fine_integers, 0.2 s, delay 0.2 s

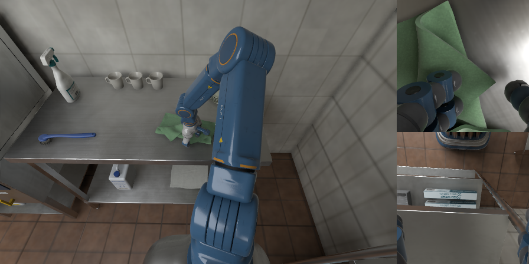R 379 11 1101, 0 0 -100, 0 100 0, 115, tips 0 -72 116, 15 70 117, -15 70 117. L -52 599 946, 8 15 -98, -46 -87 -17, 41, tips 0 53 116, 15 -10 119, -15 -10 119. Camera -21 75 1635, -1 62 -79, 100 1 0
37881,1088,110052,-12,-31411,1,11460,0,-7164,11575,1530,7046,11742,-1530,7046,11742,-5222,59897,94553,-28848,7167,-623,4064,0,5288,11593,1523,-1030,11860,-1543,-1042,11866

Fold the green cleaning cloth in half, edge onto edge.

37864,1092,110057,-13,-31413,1,11460,0,-7162,11576,1532,7043,11744,-1532,7043,11744,-5170,59904,93974,-28849,7161,-620,3781,0,5283,11598,1523,-778,11733,-1543,-790,11739
